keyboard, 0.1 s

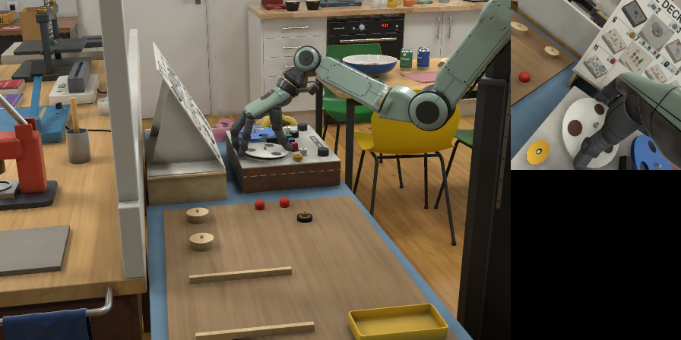R 3 559 1720, -6 100 -6, -98 -7 -20, 111, tips 20 -18 141, 27 112 153, 5 112 150, -16 115 145. Base. Camera 656, -1 34 94, 100 2 0

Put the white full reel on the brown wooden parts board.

> x12 thumb 0 1 0
